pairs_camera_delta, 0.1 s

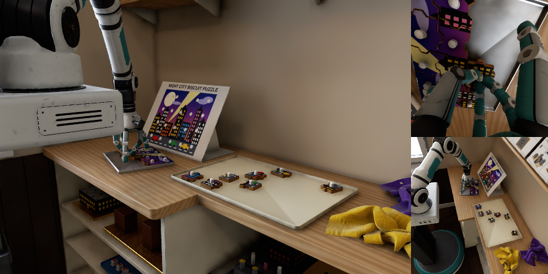R -279 54 1221, 0 97 23, -97 -5 23, 7, tips 0 -11 145, 92 -30 144, 7 10 146, -6 10 146, -89 -29 145. Base. Camera 371, 0 -97 -23

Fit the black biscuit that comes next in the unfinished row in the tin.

position x=+0 y=+5 z=+2 rotation rx=+0.0 ry=-0.1 rz=+0.0 grip=-7 thumb thumb_x=+0 thumb_y=+9 thumb_z=-5 index index_x=+0 index_y=+0 index_z=+0 middle middle_x=-7 middle_y=-7 middle_z=-6 ring ring_x=+5 ring_y=-7 ring_z=-5 little little_x=+0 little_y=+0 little_z=+0 | base forward=+0 left=+0 turn_left=+0.0
